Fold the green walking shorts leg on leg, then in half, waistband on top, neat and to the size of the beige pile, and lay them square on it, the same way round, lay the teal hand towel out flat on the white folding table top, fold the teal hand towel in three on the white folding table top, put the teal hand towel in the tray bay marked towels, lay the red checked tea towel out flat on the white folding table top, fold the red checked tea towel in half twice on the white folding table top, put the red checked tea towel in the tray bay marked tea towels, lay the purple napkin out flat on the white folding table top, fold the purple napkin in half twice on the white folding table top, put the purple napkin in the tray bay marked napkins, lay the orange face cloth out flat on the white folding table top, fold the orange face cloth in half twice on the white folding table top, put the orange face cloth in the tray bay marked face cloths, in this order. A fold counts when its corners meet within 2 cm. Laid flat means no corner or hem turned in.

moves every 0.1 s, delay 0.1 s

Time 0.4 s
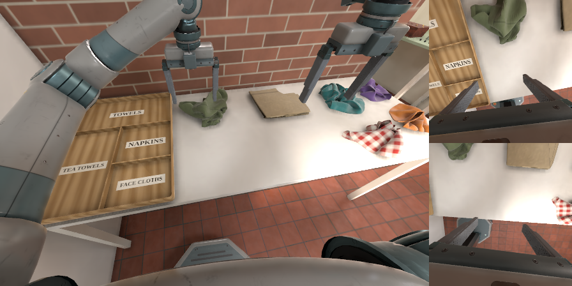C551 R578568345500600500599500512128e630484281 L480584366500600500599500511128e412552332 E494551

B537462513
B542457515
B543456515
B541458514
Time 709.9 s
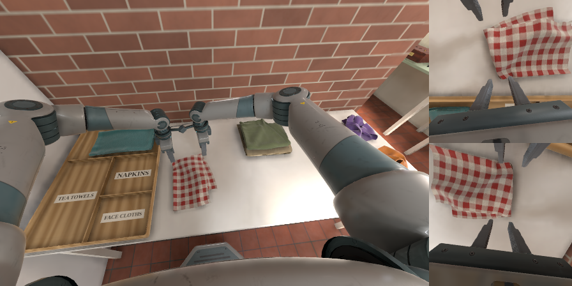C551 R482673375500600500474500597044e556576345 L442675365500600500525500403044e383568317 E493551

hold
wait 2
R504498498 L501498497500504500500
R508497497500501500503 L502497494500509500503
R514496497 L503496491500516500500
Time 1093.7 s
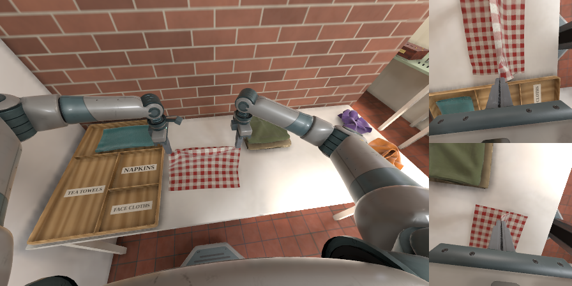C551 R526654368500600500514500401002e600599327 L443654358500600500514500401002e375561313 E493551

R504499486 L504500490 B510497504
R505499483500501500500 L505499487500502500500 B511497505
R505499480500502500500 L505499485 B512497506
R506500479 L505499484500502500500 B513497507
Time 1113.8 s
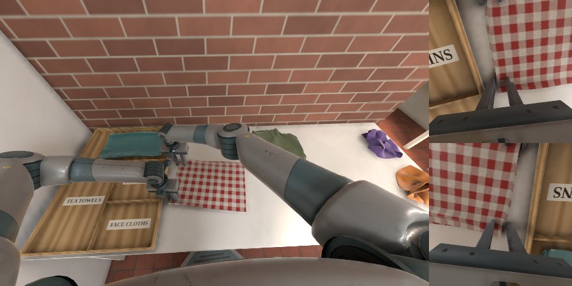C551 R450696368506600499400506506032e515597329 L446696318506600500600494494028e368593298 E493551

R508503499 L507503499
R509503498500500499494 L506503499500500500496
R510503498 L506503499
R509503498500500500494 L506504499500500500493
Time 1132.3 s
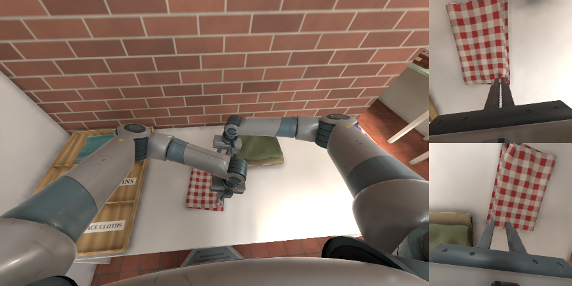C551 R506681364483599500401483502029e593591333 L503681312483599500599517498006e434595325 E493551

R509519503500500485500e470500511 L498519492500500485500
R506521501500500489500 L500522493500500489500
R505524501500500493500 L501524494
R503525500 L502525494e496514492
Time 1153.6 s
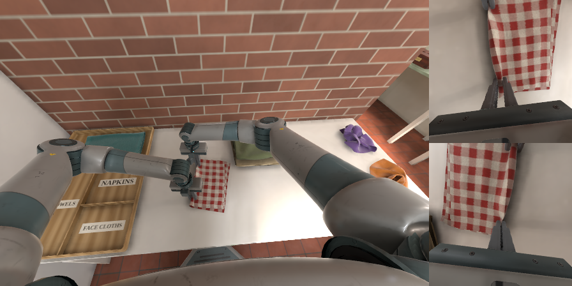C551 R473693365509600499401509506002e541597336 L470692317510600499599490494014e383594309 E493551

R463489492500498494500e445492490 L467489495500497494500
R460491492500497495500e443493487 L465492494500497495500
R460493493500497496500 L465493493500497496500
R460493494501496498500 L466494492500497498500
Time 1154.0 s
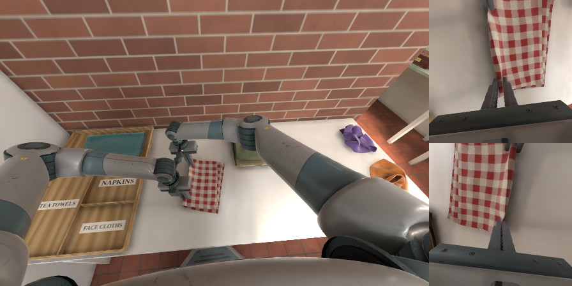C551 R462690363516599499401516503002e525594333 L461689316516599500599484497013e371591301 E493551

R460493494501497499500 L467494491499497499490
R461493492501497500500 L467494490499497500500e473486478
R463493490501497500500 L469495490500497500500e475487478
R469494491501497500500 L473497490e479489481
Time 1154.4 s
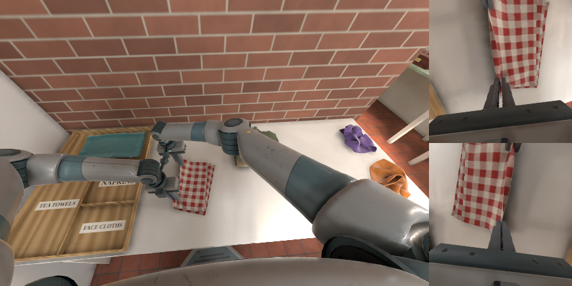C551 R451688362517598499402517500002e513594329 L451687314518598500598482500004e364588295 E493551

R476496493501497500500 L478499491500498501500
R486497496 L486499494
R493498498
hold
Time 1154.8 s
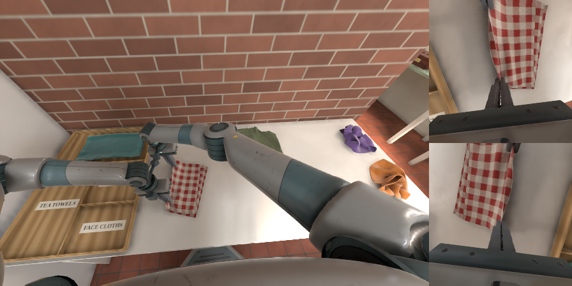C551 R442687360518598500402518497002e504593324 L444687312517598501598483502004e358585290 E493551

hold
hold
hold
R498495498500499501500 L499496497499499501500
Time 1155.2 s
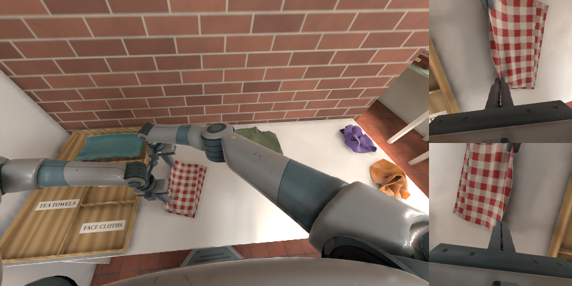C551 R441687359517598500402517497002e502593323 L443687312517599501598483503004e358585289 E493551

R494492497500498503500 L497493497499498502500
R490487496500496504500 L496488495499496504500
R488485494500495505500 L496485494500495505500
R489484494500495505500 L497484494500495505500
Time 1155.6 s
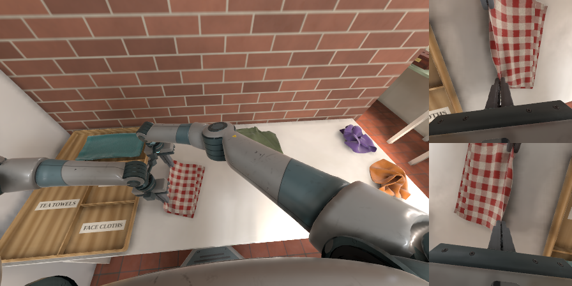C551 R438684358514599501401514494002e503592324 L441684311514599501599486506004e357584289 E493551

R491485494500496505500 L498485494500496504500
R495489496
L500494497
hold
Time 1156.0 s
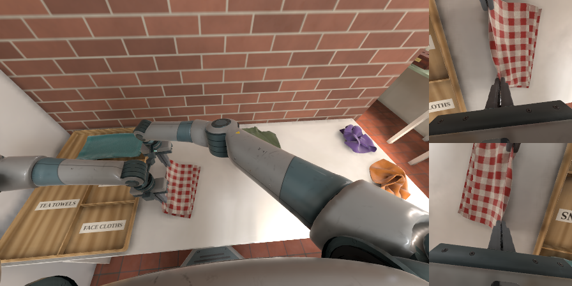C551 R436681357511599501401511490002e505590326 L441681310511599501599489509004e357583289 E493551

hold
hold
hold
B499506500
B498516500
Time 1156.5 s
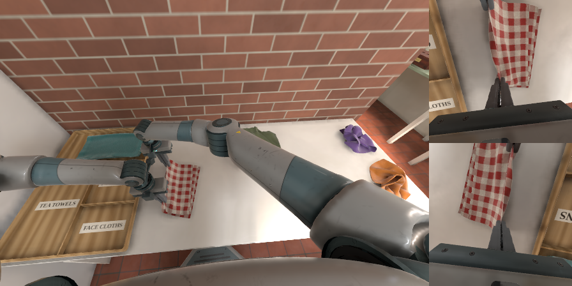C551 R436681357510599501401510490002e506590327 L440680310511599501599489510004e357583289 E493551

B497528500
B495538500
B494547500
B493553500
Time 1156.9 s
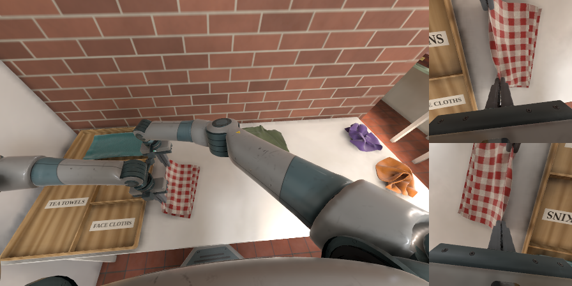C551 R435681357510600501401510490002e505590326 L440680309511599501599489510004e356583289 E493551

B493557500
R502498500 B492558500
B492557500
B493553500
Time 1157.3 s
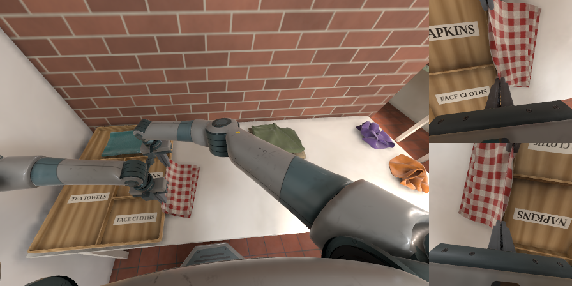C551 R436681357510599501401510490002e509590327 L440680310511599501599489510004e360583290 E493551

B494548501
B495540501
B496530500
B498519500
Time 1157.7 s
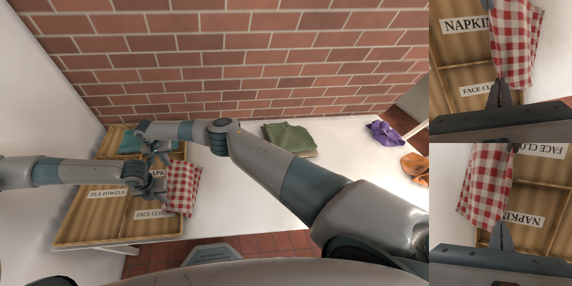C551 R437681357511599501401511490002e509590327 L441681310511599501599489510004e360583290 E493551

B499508500
hold
hold
hold
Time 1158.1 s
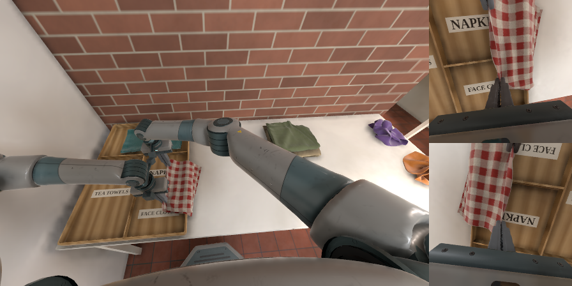C551 R436680357510599501401510491002e507590327 L441680310511599501599489510004e357583290 E493551

hold
hold
R501499499 L500499499
hold
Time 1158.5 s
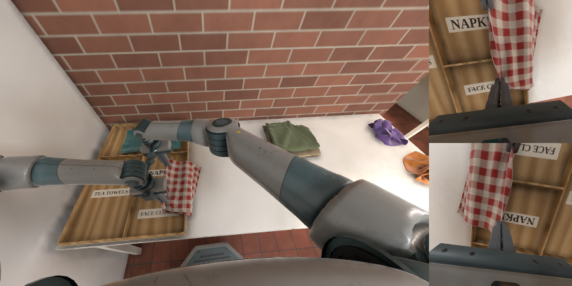C551 R436681357510599501401510490002e506590327 L441680310511599501599489510004e357583289 E493551

hold
hold
hold
L501499499
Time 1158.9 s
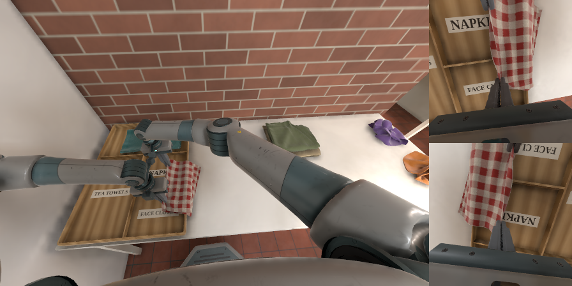C551 R436681357510599501401510490002e506590327 L440680310511599501599489510004e357583289 E493551

R502498499
L502499499 B500500501
R505499500500501500500 L503499500 B500499503
R505499501 L504499500500501500500 B500499504
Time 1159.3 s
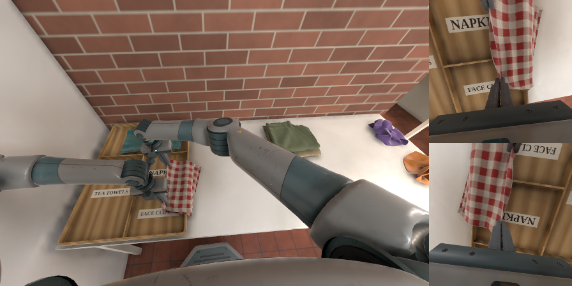C551 R436680357510599501401510490002e507590327 L441680310511599501599489510004e357583290 E493551

R506499501 L504499500 B500499504
R507499501500501500500 L505499501500502500500 B501500505
R508499502 L505499501 B501499506
R509499503501502500500 L505499502500502500500 B501499507
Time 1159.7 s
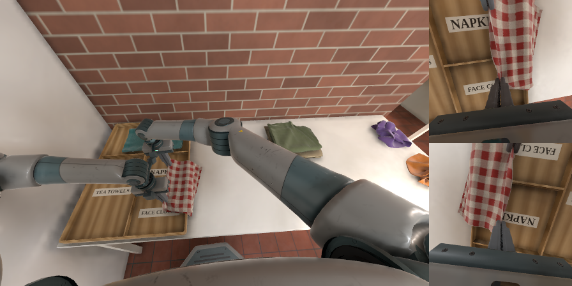C551 R438680358510599501401510492002e508590328 L442680311511599501599489508004e358583291 E493551

R510499503 L506499502500502501500 B500499508
R511498503500503500500 L507499502500502501500 B500499509
R512498503500503500500 L508499502500503500500 B501499510
R513498503500503500500 L509499503500503500500 B501499511
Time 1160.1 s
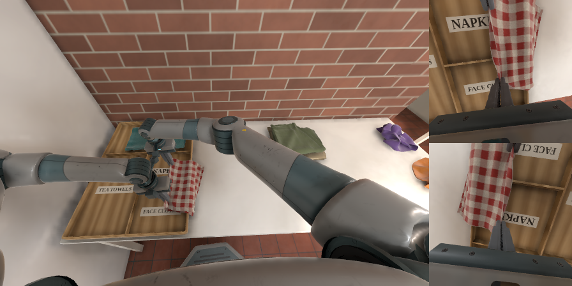C551 R440681359510599501401510494002e511590329 L443680311511599501599489506004e359583293 E493551

R514499504500503500500 L509499504500503500500 B501498511
R515499504500503500500 L510499504500503500500 B501498512
R517498504500503500500 L511499504500503500500 B501498513
R518499504500503500500 L511499504500504500500 B501498514
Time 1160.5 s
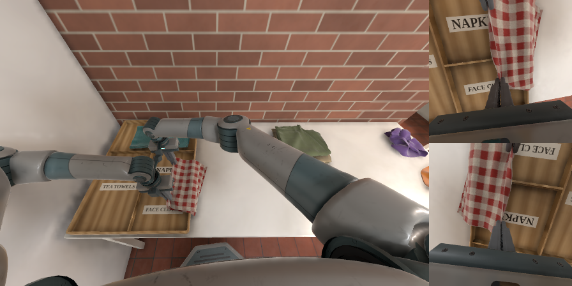C551 R444680360510599500401510497002e515591331 L446680313511599500599489503004e362583295 E493551

R518499504500504500500 L511499504500504500500 B501498514
R519499505500504500500 L512499504500504500500 B501498515
R520499505500504500500 L512499505500504500500 B501498516
R521499505500504500500 L513499505500504500500 B501498517
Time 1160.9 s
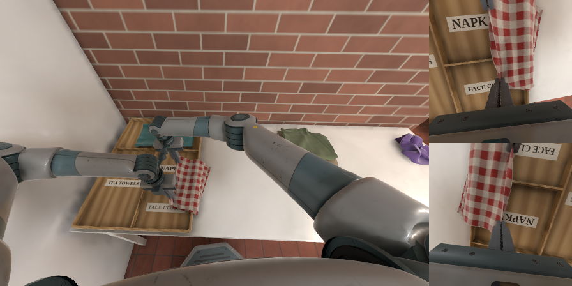C551 R450680362510599500401510501002e520591333 L449680314511599500599489499004e364584298 E493551

R523499505500505500500 L514499505500505501500 B501498518
R523499505500505500500 L515499505500505501500 B501497518
R524499504500505500500 L516499504500505500500 B501497519
R525499504500505500500e521498507 L517499504500505500500e514499513 B502498520
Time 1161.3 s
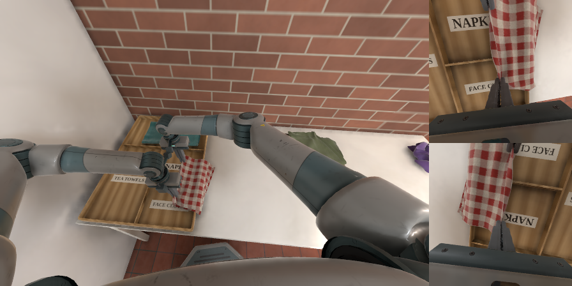C551 R456680364510599499401510507002e527592335 L453680316511599499599489493004e368584301 E493551

R525499504500505500500 L516499504500505500500e514498513 B502498520
R525498505500505500500 L516499505500506500500 B501497520
R527499504500506500500 L517499505500506500500 B501497521
R529498503500506500500 L519499504500506500500 B502497522
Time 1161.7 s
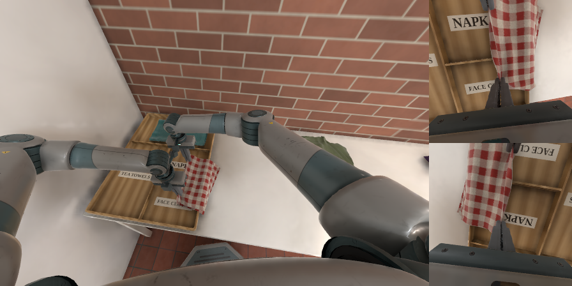C551 R464681365510599498401510512002e534591337 L458681318511599499599489488004e373584305 E493551

R529498503500506500500 L519499504500506500500 B502497522
R529499503500506500500 L518499505500506500500 B501497523
R529499503500506500500 L519499504500506500500 B501497523
R530499502500506500500 L519499503501506500500 B502497523
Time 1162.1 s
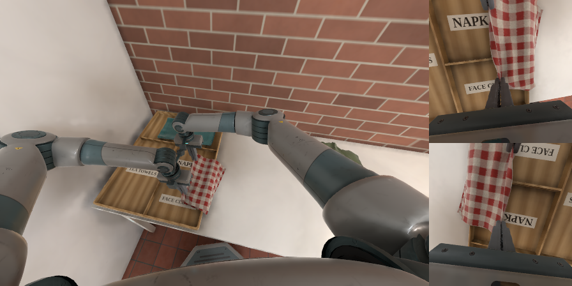C551 R473681366510599498402510520002e544591339 L464681320511599498597489480004e378585309 E493551

R531499501500506500500 L520499503501506501500 B502497524
R532499501500506500500 L520499504500506501500 B502497525
R531499501500507500500 L521499503500507500500 B502496525
R532499500500507500500 L521499503500507500500 B502496524
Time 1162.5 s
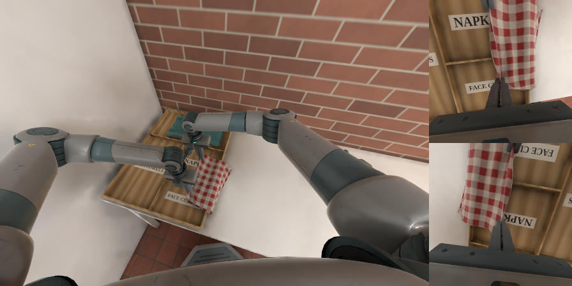C551 R483681367510599497404510526002e553592340 L470680321510599497596489474004e384586313 E493551

R532499500500507500500 L522499502500507500500e521499513 B502497525
R532499499500506500500 L522499502500507500500e521498513 B502497525
R532499498500507500500 L521499501500507500500 B501497525
R532499497500507500500e529497499 L521499501500507500500 B501496526
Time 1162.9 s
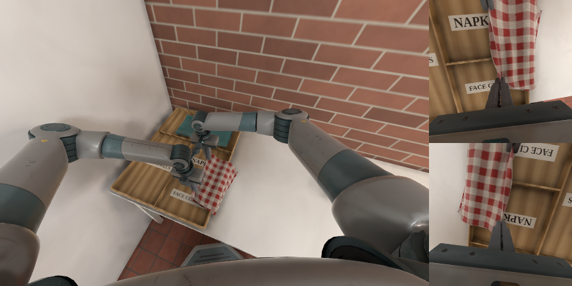C551 R492680367509600497406510533002e563592340 L477680322510599497594489467004e390585316 E493551

R533499496500507500500 L521499500500507500500 B502496526
R533499496500507500500 L522499500500507500500 B502496526
R533500496500507500500 L522500501500507500500 B502497525
R532499496500507500500 L522499500500507500500 B502497526
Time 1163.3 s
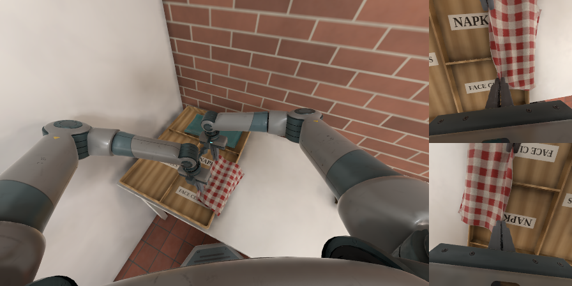C551 R502681366509600496409510541002e573591339 L483680323510599496591489460004e396586320 E493551

R532499495500507499500 L521499499500507500500 B502497526
R532499494500506499500 L521499498500507500500 B502497526
R532499493500506500500 L521499498500507500500 B502496525
R532499493500507500500 L522499498500507500500 B502496525
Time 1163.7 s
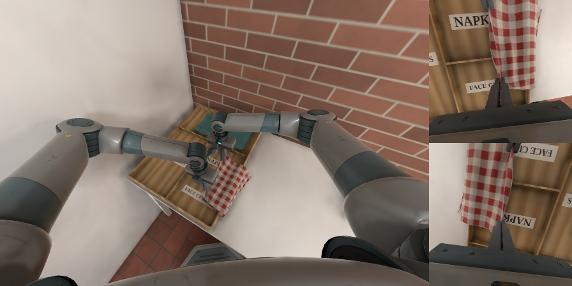C551 R512681365509599495412510547002e582591337 L490680323510599495587489453004e403586322 E493551

R532499492500507500500 L522499498500506500500 B502497525
R531499492500507500500 L521499497500506500500 B502497525
R529499491500507500500 L519499497500506500500e521499507 B501497525
R529499491500506500500 L519499496501507500500e522498507 B501497525
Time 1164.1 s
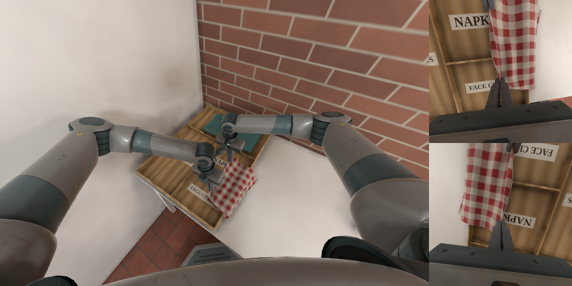C551 R522681363508600495416510554002e592590334 L496680323509599494584489447004e409587324 E493551

R529499490500506499500 L520499496501507500500 B502497524
R529498490500506499500 L520499496500507500500 B502496524
R528499490500506499500 L519499496500506500500 B502496524
R527499489500506500500e524495490 L518499495500506500500 B502497523
